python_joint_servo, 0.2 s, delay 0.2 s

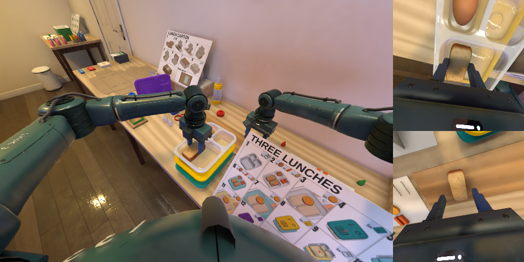R joints 82 28 -101 63 90 -74 -103, 576 -205 87, 0 0 -100, 66 75 0, 62. L joints 78 21 -87 90 79 -89 32, 466 48 142, 0 0 -100, -60 -80 0, 45. Torso joints 446. Base. Head 6 45. Camera 111 8 577, 71 7 -70, 10 -100 0
right.servo_j([1.432, 0.487, -1.758, 1.099, 1.576, -1.286, -1.802])
right.gripper.move(0.062)
left.servo_j([1.366, 0.364, -1.523, 1.572, 1.379, -1.545, 0.560])
left.gripper.move(0.045)
torso.move(0.446)
base.move(0.000, 0.000, 0.000)
head.move(0.099, 0.779)

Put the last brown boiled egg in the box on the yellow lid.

right.servo_j([1.388, 0.465, -1.756, 1.043, 1.563, -1.254, -1.829])
left.servo_j([1.367, 0.365, -1.522, 1.572, 1.380, -1.547, 0.560])
left.gripper.move(0.060)
